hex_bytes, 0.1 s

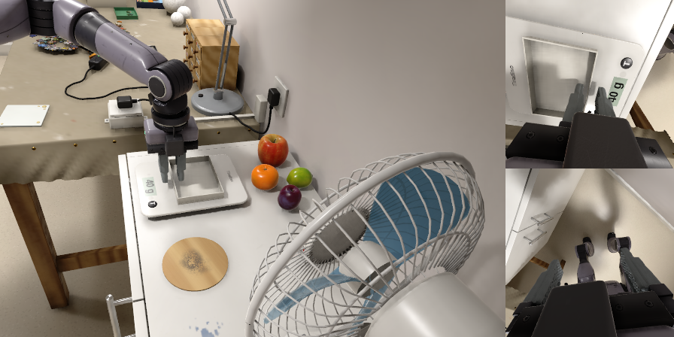R -267 337 130, 0 100 0, -44 0 -90, 94. L -111 503 603, 0 100 0, -95 0 -32, 22. Camera 1351, 7 61 79, 99 -11 0

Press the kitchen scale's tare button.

8008008008008008000007FB8047E8800800800B43
